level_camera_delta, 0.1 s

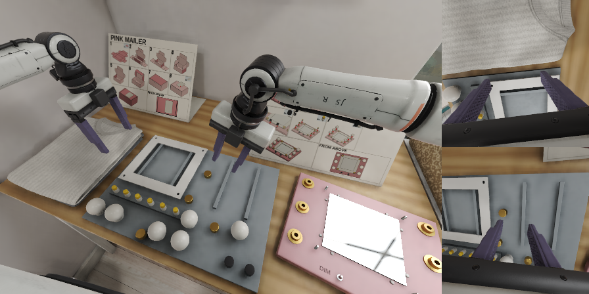R 14 400 326, -21 97 11, 86 24 -45, 50. L -329 408 431, 10 99 -3, 30 0 95, 100. Base. Camera 517, 0 73 69, 100 0 0

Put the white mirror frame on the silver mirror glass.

R502500500500501500500 L523500511500505499500 B500500518
